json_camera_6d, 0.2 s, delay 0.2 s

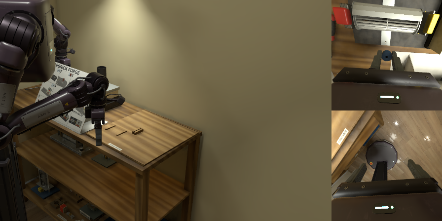R -257 92 1190, -6 91 41, 21 41 -89, 110. L -632 -207 1920, -6 91 41, 78 30 -55, 26. Base. Camera 776, 6 -91 -41
{"right": {"position": [-0.257, 0.092, 1.190], "rotation": [0.976, -0.033, 0.217, 0.211, 0.413, -0.886], "gripper": 0.110}, "left": {"position": [-0.632, -0.207, 1.920], "rotation": [0.619, -0.285, 0.732, 0.783, 0.295, -0.548], "gripper": 0.026}, "base": [0.000, 0.000, 0.000]}

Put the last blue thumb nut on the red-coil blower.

{"right": {"position": [-0.256, 0.092, 1.190], "rotation": [0.976, -0.034, 0.217, 0.211, 0.413, -0.886], "gripper": 0.110}, "left": {"position": [-0.639, -0.177, 1.940], "rotation": [0.617, -0.289, 0.732, 0.785, 0.300, -0.542], "gripper": 0.000}, "base": [0.000, 0.000, 0.000]}
